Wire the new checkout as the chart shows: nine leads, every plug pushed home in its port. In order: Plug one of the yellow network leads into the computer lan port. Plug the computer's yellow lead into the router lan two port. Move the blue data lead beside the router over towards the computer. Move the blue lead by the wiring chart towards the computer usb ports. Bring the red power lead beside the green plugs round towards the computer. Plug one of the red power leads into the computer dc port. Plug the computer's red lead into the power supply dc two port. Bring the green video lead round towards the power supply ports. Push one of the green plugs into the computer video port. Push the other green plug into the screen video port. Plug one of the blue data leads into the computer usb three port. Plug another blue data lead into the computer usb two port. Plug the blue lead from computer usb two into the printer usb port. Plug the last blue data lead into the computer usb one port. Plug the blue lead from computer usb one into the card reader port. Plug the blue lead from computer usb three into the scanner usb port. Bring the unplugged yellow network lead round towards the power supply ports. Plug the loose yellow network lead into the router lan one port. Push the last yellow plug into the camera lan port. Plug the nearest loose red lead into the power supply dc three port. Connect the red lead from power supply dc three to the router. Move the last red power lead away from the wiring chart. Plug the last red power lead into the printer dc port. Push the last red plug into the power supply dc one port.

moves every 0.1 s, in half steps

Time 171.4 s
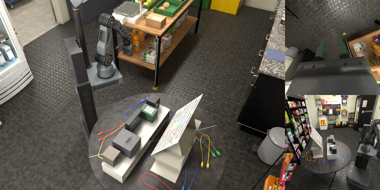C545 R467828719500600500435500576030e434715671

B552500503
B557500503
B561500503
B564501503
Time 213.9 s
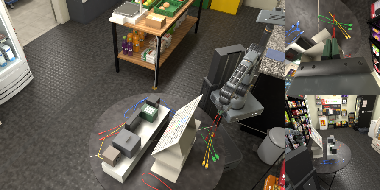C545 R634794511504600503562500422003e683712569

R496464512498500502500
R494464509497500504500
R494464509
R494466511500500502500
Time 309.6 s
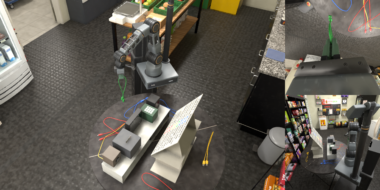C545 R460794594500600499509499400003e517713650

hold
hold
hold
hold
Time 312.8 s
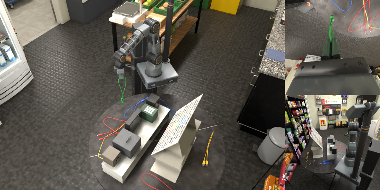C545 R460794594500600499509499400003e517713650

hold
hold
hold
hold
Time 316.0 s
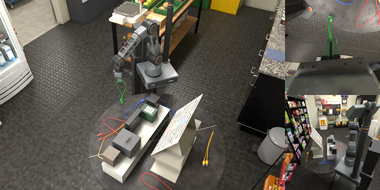C545 R457806598500600500487500401003e512714647

R491508491500506500500
R492506487500506500500
R494504487500506500500
R494504489500506500500
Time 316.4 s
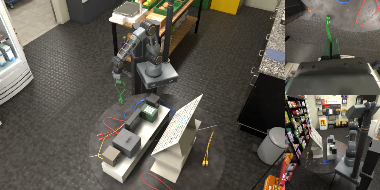C545 R455807596500600500482500402003e510715645

R494504489500506500500
R492504487500504500500
R492504487500504500500
R492502487500506500500
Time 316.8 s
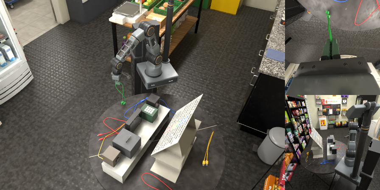C545 R453808593500600500478500402003e508716643

R494502487
R494502489500504500500
R492500489500506500500
R492500487
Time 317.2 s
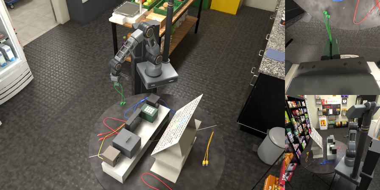C545 R451808590500600500474500403003e506717641

R494502487500504500500
R492502487500506500500
R492500489
R492502489500504500500
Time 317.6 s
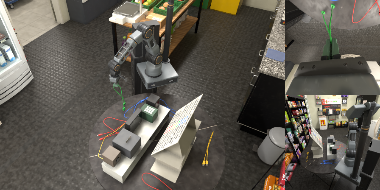C545 R450809587500600500471501404003e504718639

R492502489500504502500
R494502489500504502500
R494500489500504500500
R494500489500504500500
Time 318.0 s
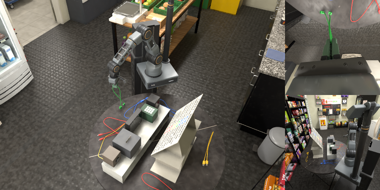C545 R448809585500600501468500405003e502719637

R495500491498504500500
R497500493
R497500495500502500500
hold
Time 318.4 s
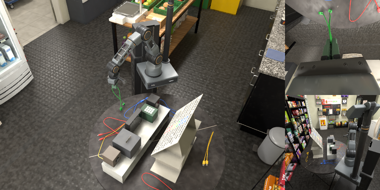C545 R447809583500600500466500406003e502720636

hold
R500500500
hold
hold
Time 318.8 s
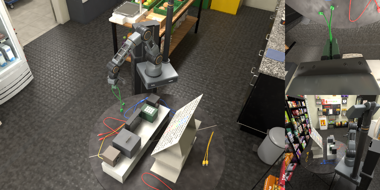C545 R447809583500600500466500406003e501720636

hold
hold
hold
hold
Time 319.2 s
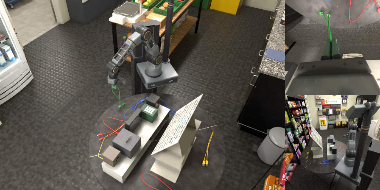C545 R447809583500600500466500406003e501720636

hold
hold
hold
hold
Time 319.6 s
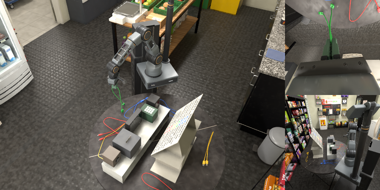C545 R447809583500600500466500406003e501720636

hold
hold
hold
hold
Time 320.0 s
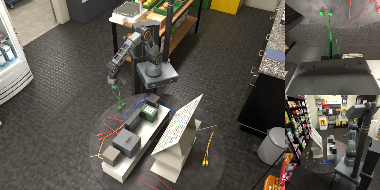C545 R447809583500600500466500406003e501720636

hold
hold
hold
hold
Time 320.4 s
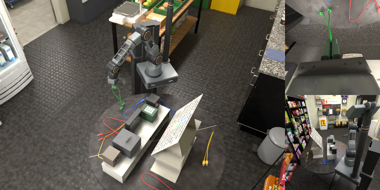C545 R447809583500600500466500406003e501720636

hold
hold
hold
hold
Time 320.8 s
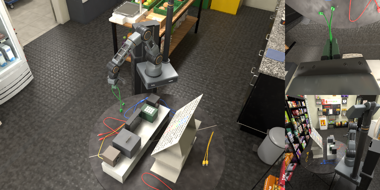C545 R447809583500600500466500406003e501720636

hold
hold
hold
hold
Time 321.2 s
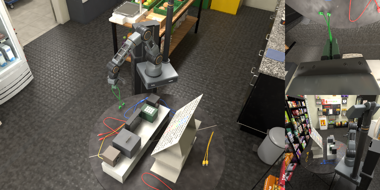C545 R447809583500600500466500406003e501720636

hold
hold
hold
hold
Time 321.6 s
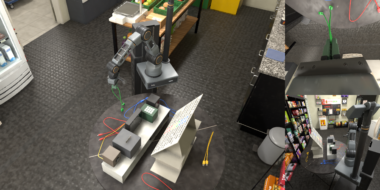C545 R447809583500600500466500406003e501720636

hold
hold
hold
hold
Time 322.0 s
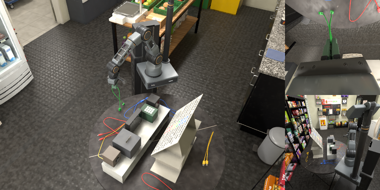C545 R447809583500600500466500406003e501720636

hold
hold
hold
hold
